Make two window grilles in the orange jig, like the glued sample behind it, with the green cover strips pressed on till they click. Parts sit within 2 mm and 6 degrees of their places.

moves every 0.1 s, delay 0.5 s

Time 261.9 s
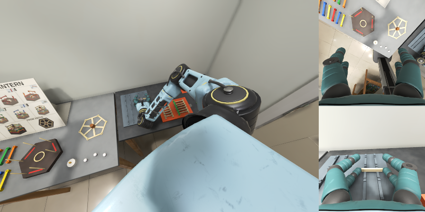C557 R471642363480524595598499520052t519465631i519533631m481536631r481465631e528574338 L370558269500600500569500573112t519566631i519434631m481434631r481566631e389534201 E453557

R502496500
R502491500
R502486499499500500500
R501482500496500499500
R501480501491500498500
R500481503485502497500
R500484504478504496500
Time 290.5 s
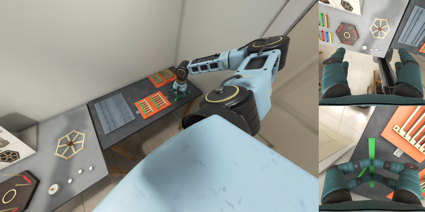C557 R530639365500600500407500536001t519492608i519508608m481508609r481492608e584543327 L370557269500600499569500573112t519566631i519434631m481434631r481566631e389534201 E453557

R435505478500463500500
R448510482500471500500
R463515486501480500500
R479515492e478512503
R490511495e487505502
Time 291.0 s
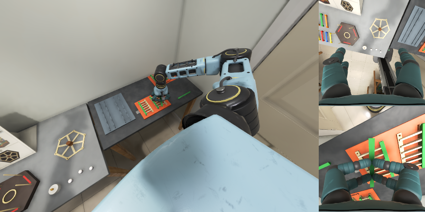C557 R500639357500600500403500477001t519492608i519508608m481508609r481492608e571556336 L370557269500600500569500573112t519566631i519434631m481434631r481566631e389534201 E453557

R496507498
R499504499500500501500
hold
hold
R501500499
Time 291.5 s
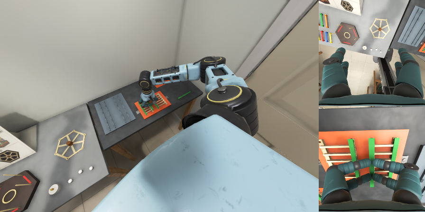C557 R483644351500600500415500447001t519492608i519508608m481508609r481492608e556566339 L370557269500600500569500573112t519566631i519434631m481434631r481566631e389534201 E453557

hold
hold
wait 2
R502500500
hold
hold
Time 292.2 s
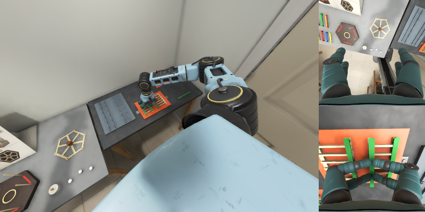C557 R482645351499600500416499446001t519492608i519508608m481508609r481492608e554566340 L370557269500600500569500573112t519566631i519434631m481434631r481566631e389534201 E453557

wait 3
R501501499500499500500
R501502500
R501503500
R500503500
R500503499
R500504499m500495496
R500504499
